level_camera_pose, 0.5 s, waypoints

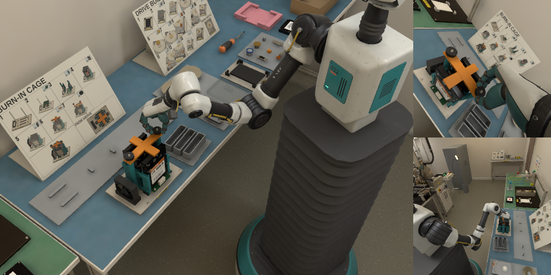R -158 1098 1024, 0 100 0, -98 0 19, 24, tips 14 25 125, 25 60 125, 7 67 125, -10 43 56, -22 42 51. Base. Camera 2154, 1 74 67, 100 -1 0
R460774506500600500402500519024t500500500i500500500m500500500r500500500l500500500 B500500500

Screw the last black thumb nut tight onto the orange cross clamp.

R461774506500600499401500515040t501494499i499514501m499506500r500497508l501497507
